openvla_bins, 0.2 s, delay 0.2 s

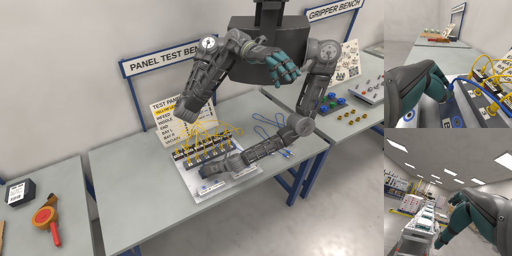R 275 -142 667, 52 86 -3, 6 -7 -100, 96, tips 15 -12 123, 21 106 124, 4 106 125, -13 107 122. L 68 221 1275, -27 17 95, 90 -30 31, 2, tips 17 -34 124, 16 -57 125, 7 -45 63, -10 -44 56. Base. Camera 1109, -9 -73 -68

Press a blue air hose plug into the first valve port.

128 128 128 128 128 128 255 128 128 128 128 128 128 128 128 128 128 128 128 128 123 124 128 128 128 0 127 130 129 128 126 130 128 128 128 128 128 128 128 128 128
